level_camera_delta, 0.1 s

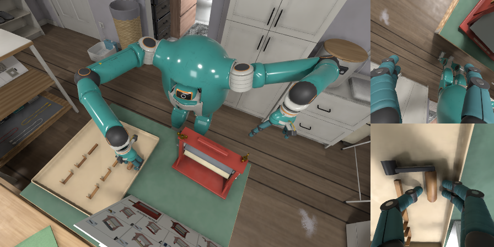R -207 760 317, 0 100 0, 94 0 -33, 38, tips 0 -28 145, 12 27 146, -12 27 147. L 380 600 393, 0 100 0, -100 0 -4, 126, tips 0 75 145, 12 -74 147, -12 -74 147. Base. Camera 782, 4 81 58, 100 -5 0

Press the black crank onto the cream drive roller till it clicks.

R500500500500500500480t500511500i500488500m500488499 B500500500
